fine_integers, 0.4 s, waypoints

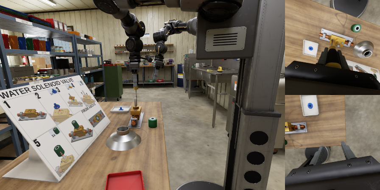R 405 -298 204, 23 9 -97, 37 -93 0, 55. L 442 -13 200, 2 0 -100, -29 96 -1, 29. Camera 137 759 336, 32 -92 -23, -95 -32 -3
40538,-29789,20391,-30195,-5859,-3765,5544,44194,-1316,20041,-4659,30893,-103,2898

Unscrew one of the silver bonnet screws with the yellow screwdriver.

40579,-29762,20361,-30198,-5863,-3753,5544,43746,-1191,19534,-18276,25455,167,24
